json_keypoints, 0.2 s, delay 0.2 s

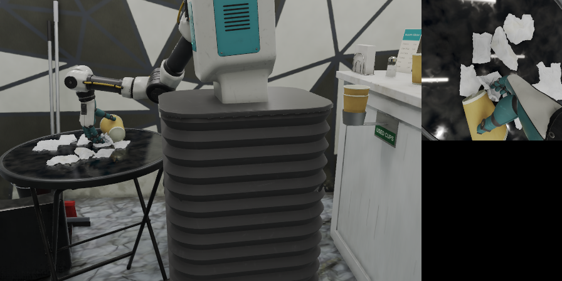R 378 -530 746, -53 -48 -70, 45 55 -71, 88, tips 15 -7 125, 21 96 126, 4 96 125, -13 95 122, -27 95 107. Base. Camera 176 904 1119, -13 -95 -29, -99 14 -1
{"arm": {"points": [442.1, -473.0, 830.4, 354.1, -559.4, 784.6, 402.1, -500.6, 708.2], "thumb": [15.0, -6.6, 124.7], "index": [21.2, 95.9, 126.0], "middle": [4.1, 96.3, 125.3], "ring": [-12.5, 94.6, 121.6], "little": [-27.3, 94.9, 107.1]}, "base": [0.0, 0.0, 0.000]}

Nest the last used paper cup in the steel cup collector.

{"arm": {"points": [465.5, -503.6, 822.3, 355.9, -559.4, 780.6, 410.0, -522.3, 706.4], "thumb": [15.1, 1.4, 126.0], "index": [21.2, 94.9, 126.0], "middle": [4.1, 95.2, 125.2], "ring": [-12.6, 93.4, 121.6], "little": [-27.5, 93.5, 107.2]}, "base": [0.0, -0.1, 0.000]}
